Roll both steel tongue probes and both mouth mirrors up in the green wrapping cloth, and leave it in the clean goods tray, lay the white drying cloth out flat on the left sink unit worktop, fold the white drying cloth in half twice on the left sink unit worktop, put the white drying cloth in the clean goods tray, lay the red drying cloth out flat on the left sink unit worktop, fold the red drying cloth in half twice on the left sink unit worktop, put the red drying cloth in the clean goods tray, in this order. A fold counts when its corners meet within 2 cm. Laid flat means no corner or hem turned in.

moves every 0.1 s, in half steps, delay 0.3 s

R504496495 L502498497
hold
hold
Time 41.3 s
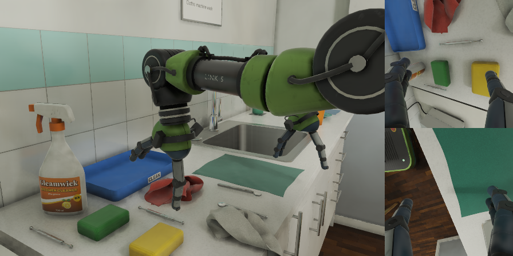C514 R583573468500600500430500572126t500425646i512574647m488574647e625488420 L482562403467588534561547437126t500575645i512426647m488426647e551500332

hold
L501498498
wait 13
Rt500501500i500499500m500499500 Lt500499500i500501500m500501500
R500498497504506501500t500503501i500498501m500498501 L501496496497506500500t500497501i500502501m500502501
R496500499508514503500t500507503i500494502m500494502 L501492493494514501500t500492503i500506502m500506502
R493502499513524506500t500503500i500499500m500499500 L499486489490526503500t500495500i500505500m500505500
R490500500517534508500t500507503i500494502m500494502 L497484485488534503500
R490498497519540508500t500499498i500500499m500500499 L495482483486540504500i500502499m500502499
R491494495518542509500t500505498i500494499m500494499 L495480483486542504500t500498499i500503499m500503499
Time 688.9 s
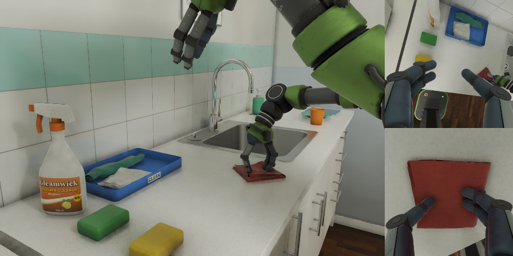C514 R556588486500600501591499541047t500467646i512531647m488532647e629509432 L501498398468588535541480589044t500531645i512470647m488470647e566511329

R511506493498452499500
R511504493498450499500i500500499
R511504493501450498500
R511504493500450500500
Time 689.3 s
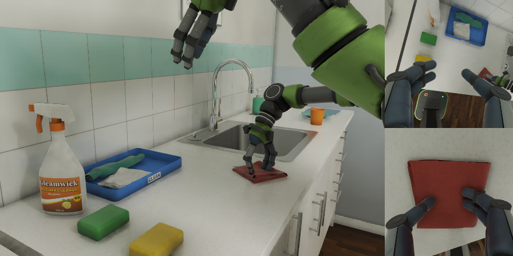C514 R557588485500600501579499561047t500467645i512531647m488532647e627507435 L501498398468588535541480589044t500531645i512470647m488470647e566511329

R511502493500450500500t500500501
R512502491498448499500
R512502491498448499500
R512504491498450499500
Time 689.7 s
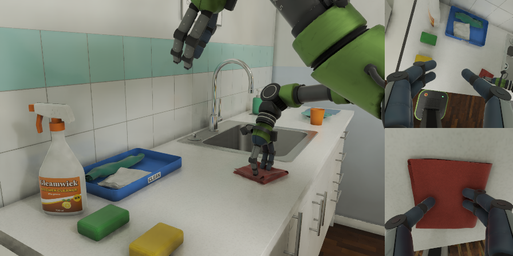C514 R558588485500600502560498580047t500467645i512531646m488531646e625505438 L501498398468588535541480589044t500531645i512470647m488470647e566511329

R512504491498450499500
R513504490500450500500
R513504490500450500500
R513504490500450500500
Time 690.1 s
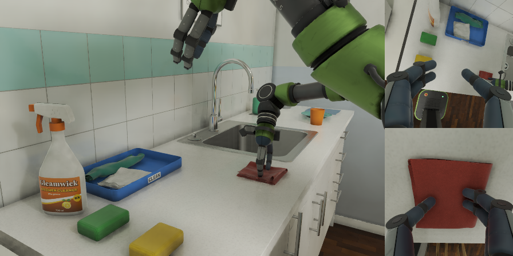C514 R559588484500600502535499594047t500468645i512532646m488531646e621502440 L501498398468588535541480589044t500531645i512470647m488470647e566511329

R513504490501450498500t500499501
R515504491501448498500i500500501
R516504490500448497500
R516504490500448497500
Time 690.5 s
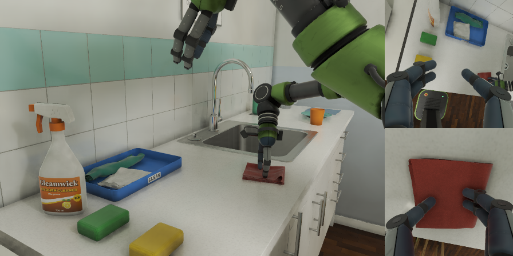C514 R561588483499600502508498600046t500468645i512532646m488531646e619500442 L501498398468588535541480589044t500531645i512470647m488470647e566511329

R516504490501450498500
R516504490501450498500t500498500i500499500
R517504488500450500500
R517504488500448500500
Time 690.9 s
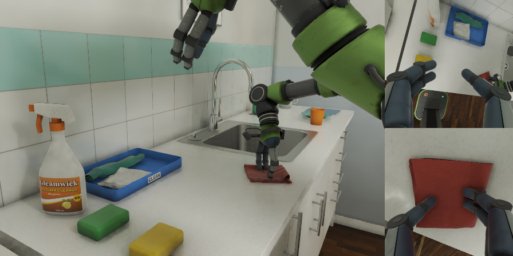C514 R562588482499600502480498598047t500468646i512532647m488532647e617499442 L501498398468588535541480589044t500531645i512470647m488470647e566511329

R516504487500448500500t500497500
R516504487501448498500
R516504490501450498500i500499499
R516504490501450498500
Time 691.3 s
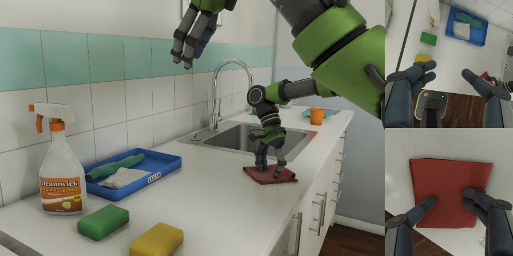C514 R564588481498600501454498589047t500468645i512532647m488532647e616499441 L501498398468588535541480589044t500531645i512470647m488470647e566511329

R516504490501450498500i500499499
R517504488501450498500i500499500
R519504489500450497500t500497501
R517504488500454500500
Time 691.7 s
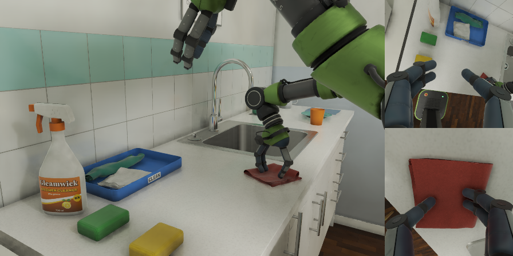C514 R566588479498600501431498573047t500468645i512531646m488532647e616500438 L501498398468588535541480589044t500531645i512470647m488470647e566511329

R516504490500458500500
R513504490500468500500m500501500
R511502493502476501500
R508496493505486509500
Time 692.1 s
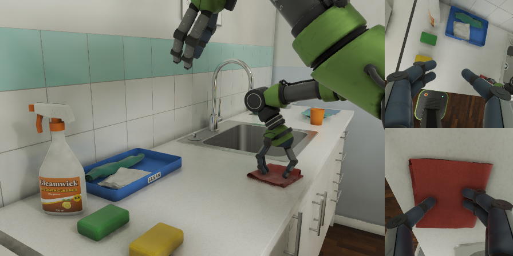C514 R568588478498600501415498552047t500468645i512531646m488532647e617502435 L501498398468588535541480589044t500531645i512470647m488470647e566511329

R508486493511494521500
R513474490515500532500i500501500m500500501
R521466486520504539500t500494500i500505500m500503500
R530462481521506542500t500496500m500503500
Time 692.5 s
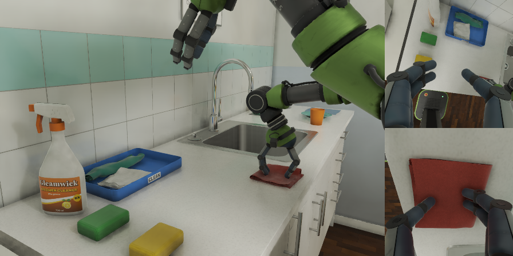C514 R569588477494600503410493544048t500467646i512531646m488532647e621506431 L501498398468588535541480589044t500531645i512470647m488470647e566511329

R540466475520506539500i500505500m500504499
R548472469516506531500t500493500i500509501m500509500
R551482464511506521500t500497499i500505500m500505500
R553498465506506512500t500490499i500512500m500512500
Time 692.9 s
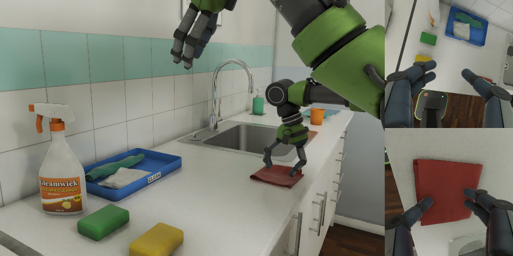C514 R572582475473595514415470544056t500462646i512535646m488535647e638515419 L501498398468588535541480589044t500531645i512470647m488470647e566511329

R548512469500506503500t500497500i500504500m500504500
R537528476497506495500t500490500i500511500m500511500
R525536484493506489500t500492500
R513538493493504487500
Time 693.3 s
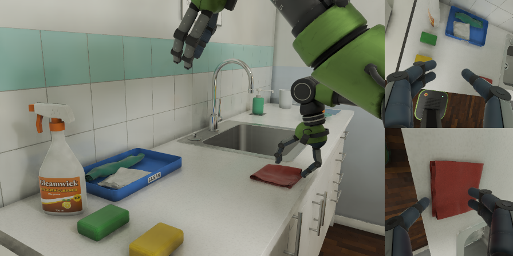C514 R580581470465592520420460545073t500454645i512544647m488545647e650518409 L501498398468588535541480589044t500531645i512470647m488470647e566511329

R505534497494502488500t500497500
R501522498496502492500
hold
R501502498
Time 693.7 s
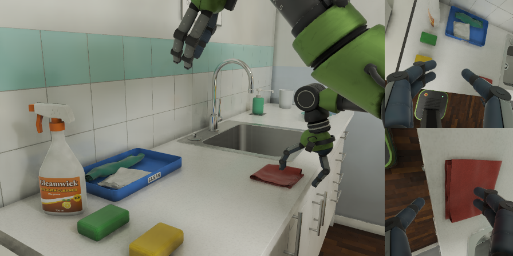C514 R583587468471594517419467548087t500447645i512551647m488551647e649518410 L501498398468588535541480589044t500531645i512470647m488470647e566511329

hold
hold
hold
hold
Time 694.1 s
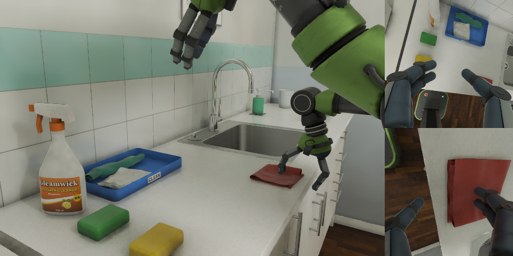C514 R583589468473595516419468549088t500447645i512552647m488552647e648518410 L501498398468588535541480589044t500531645i512470647m488470647e566511329

hold
R500500500
R500500500
R500500500
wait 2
R500506500498502499500
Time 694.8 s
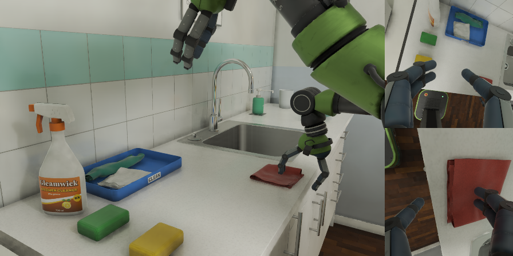C514 R583589468473595516419469549088t500447645i512552647m488552647e648518411 L501498398468588535541480589044t500531645i512470647m488470647e566511329

R500514500498502496500
R500518500498504496500
R500516500498504496500
R501512498
R501508498
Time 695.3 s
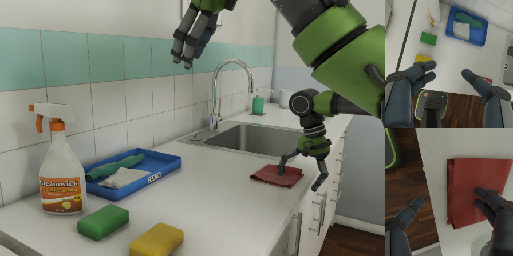C514 R583591468475595516419470550088t500447645i512552647m488552647e646517412 L501498398468588535541480589044t500531645i512470647m488470647e566511329

R504504498t500504500i500497500m500497500
R505502497500498500500t500503500
R509500495500496500500t500505500i500495500m500495500
R512500494500496503500t500505500i500495500m500495500
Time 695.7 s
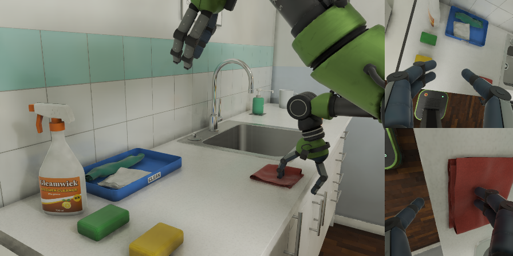C514 R583592468476596516419471551087t500447646i512552647m488552647e646517412 L501498398468588535541480589044t500531645i512470647m488470647e566511329

R512500494502496504500t500505500i500495500m500495500
R513500493t500505500i500491500m500491500
R513498493503498505500t500505500i500489500m500489500
R513498493503498505500t500509500i500488500m500491500
